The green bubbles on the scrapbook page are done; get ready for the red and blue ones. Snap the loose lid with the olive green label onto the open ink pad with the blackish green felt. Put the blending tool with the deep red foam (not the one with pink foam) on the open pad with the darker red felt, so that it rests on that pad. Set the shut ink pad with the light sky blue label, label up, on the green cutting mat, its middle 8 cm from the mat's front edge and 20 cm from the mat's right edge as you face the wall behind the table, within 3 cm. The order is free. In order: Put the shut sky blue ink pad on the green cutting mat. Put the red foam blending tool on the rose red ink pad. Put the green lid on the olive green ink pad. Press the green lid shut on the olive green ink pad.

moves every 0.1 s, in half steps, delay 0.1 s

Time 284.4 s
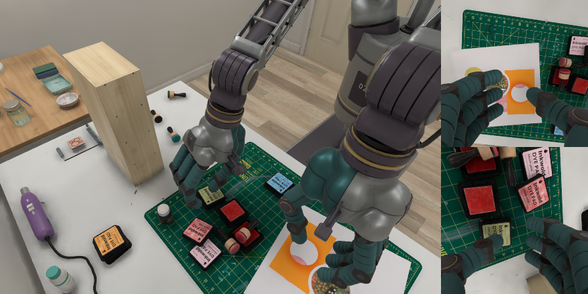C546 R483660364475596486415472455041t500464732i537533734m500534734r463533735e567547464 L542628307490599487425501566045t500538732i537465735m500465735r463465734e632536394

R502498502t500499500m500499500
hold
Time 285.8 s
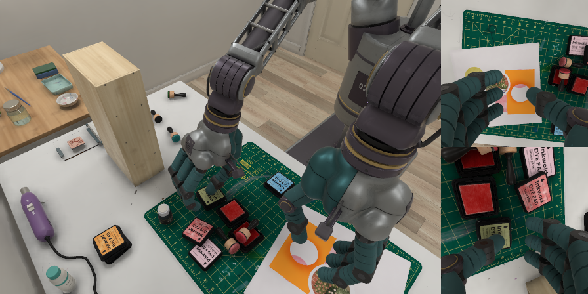C546 R482663364475596485416471454038t500467731i537533734m500533734r463532735e566550464 L542628307489599487425501566045t500538732i537465735m500465735r463465734e632536394

Rt500497502
Rt500496502
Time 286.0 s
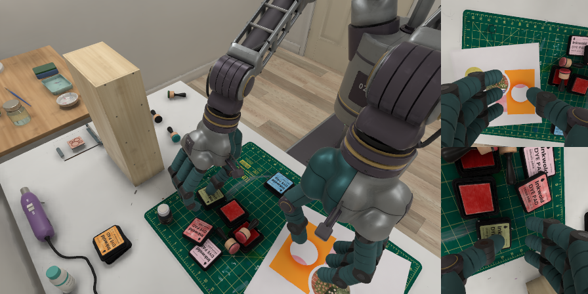C546 R482663364475596485416471454038t500466731i537533734m500533734r463532735e566550464 L542628307489599487425501566045t500538732i537465735m500465735r463465734e632536394

R501512504
R501516504
R501516504t500496502
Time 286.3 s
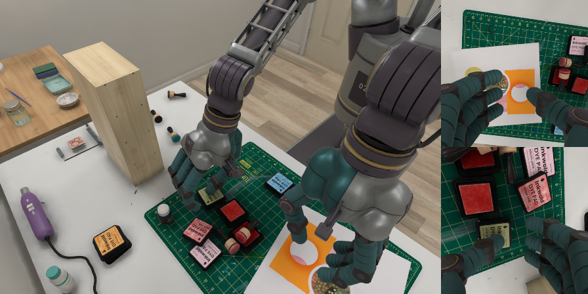C546 R482663364475596485416471454038t500466731i537533734m500533734r463532735e566550464 L542628307489599487425501566045t500538732i537465735m500465735r463465734e632536394

R501516504t500495502
hold
